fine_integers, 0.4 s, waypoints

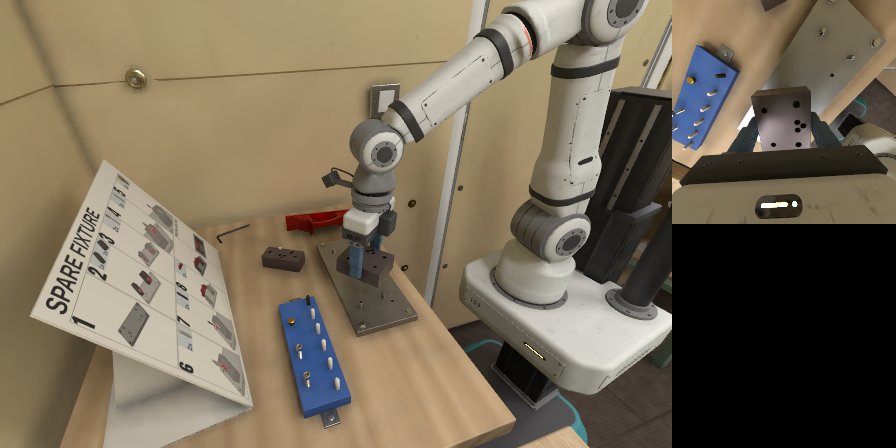R 455 -98 84, 4 -2 -100, -86 -52 -3, 69. Camera 722 318 473, -38 -76 -53, -89 46 -2
45550,-9829,8384,-27314,15400,-731,6927

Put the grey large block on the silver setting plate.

43924,-18674,9086,-30987,5130,-35,5702
